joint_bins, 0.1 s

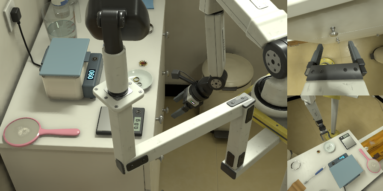R joints 15 75 118 -48 -51 -12, 459 19 132, 50 46 -73, 66 -75 -3, 68. Camera -299 753 1239, 56 -44 -71, -65 -76 -4

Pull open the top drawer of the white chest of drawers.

129 133 124 125 123 126 255
